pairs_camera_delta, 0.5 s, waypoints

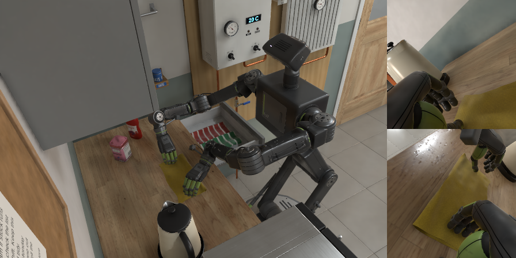R -115 144 1556, 5 73 68, 44 60 -67, 47, tips 15 16 124, 21 78 126, 4 78 126, -13 79 122, -27 81 109. L -18 282 1361, -21 95 24, 55 -9 83, 22, tips 15 -28 124, 21 -65 125, 4 -65 125, -12 -65 122, -28 -68 109. Base. Camera 2002, -9 -78 -62

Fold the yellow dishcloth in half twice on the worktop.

R: position x=+1 y=+2 z=+2 grip=+1 thumb thumb_x=+0 thumb_y=+0 thumb_z=+0 index index_x=+0 index_y=+1 index_z=+0 middle middle_x=+0 middle_y=+1 middle_z=+0 ring ring_x=+0 ring_y=+0 ring_z=+0 little little_x=+0 little_y=+0 little_z=+0 | L: position x=+1 y=+2 z=+2 rotation rx=-0.3 ry=+0.5 rz=+0.2 grip=+1 thumb thumb_x=+0 thumb_y=+0 thumb_z=+1 index index_x=+0 index_y=+0 index_z=+0 middle middle_x=+0 middle_y=-1 middle_z=+0 ring ring_x=+0 ring_y=-1 ring_z=+0 little little_x=+1 little_y=+1 little_z=+0 | base forward=+0 left=+0 turn_left=+0.0
